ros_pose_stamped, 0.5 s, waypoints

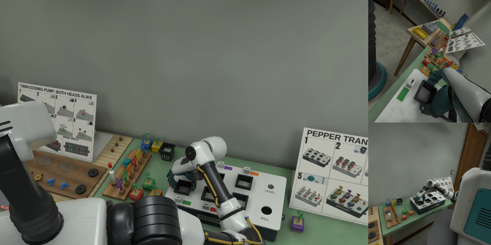R 401 -274 102, -1 0 -100, 44 90 0, 51, tips 16 12 124, 24 79 125, 6 78 125, -10 43 56, -22 42 51. Base. Camera -351 -224 997, 78 -7 -63, -14 -99 -6
pose: {position: {x: 0.4008, y: -0.2744, z: 0.1016}, orientation: {x: -0.225, y: -0.974, z: -0.001, w: 0.003}}
gripper: {position: 0.0513}
thumb: {thumb_x: 0.0159, thumb_y: 0.0123, thumb_z: 0.1242}
index: {index_x: 0.0239, index_y: 0.0788, index_z: 0.1253}
middle: {middle_x: 0.0065, middle_y: 0.0784, middle_z: 0.1254}
ring: {ring_x: -0.0102, ring_y: 0.0427, ring_z: 0.0561}
little: {little_x: -0.0221, little_y: 0.0416, little_z: 0.0506}
base: {forward: 0.0000, left: 0.0000, turn_left: 0.000}

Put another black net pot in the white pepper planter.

pose: {position: {x: 0.4011, y: -0.2742, z: 0.1003}, orientation: {x: -0.224, y: -0.974, z: 0.000, w: 0.002}}
gripper: {position: 0.0703}
thumb: {thumb_x: 0.0158, thumb_y: 0.0011, thumb_z: 0.1243}
index: {index_x: 0.0239, index_y: 0.0903, index_z: 0.1254}
middle: {middle_x: 0.0065, middle_y: 0.0910, middle_z: 0.1256}
ring: {ring_x: -0.0102, ring_y: 0.0417, ring_z: 0.0581}
little: {little_x: -0.0211, little_y: 0.0406, little_z: 0.0545}
base: {forward: 0.0001, left: 0.0001, turn_left: 0.000}
